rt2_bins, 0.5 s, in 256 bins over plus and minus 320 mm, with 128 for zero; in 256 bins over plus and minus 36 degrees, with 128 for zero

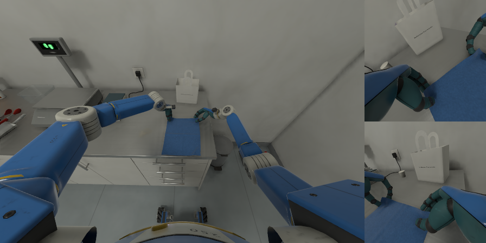R 692 -96 934, -16 76 -64, 99 11 -11, 23, tips 15 28 124, 21 65 125, 4 65 125. L 697 83 936, -18 -17 -97, -98 5 17, 23, tips 15 -28 124, 21 -65 126, 4 -66 125. Base. Head 0 48. Camera 134 0 1531, 67 0 -74, 0 -100 0

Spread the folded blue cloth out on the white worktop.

0 140 127 135 114 109 107 108 128 122 128 128 135 128 128 135 128 139 129 135 130 100 133 105 128 134 128 128 121 128 128 121 128 128 128 128 128 128
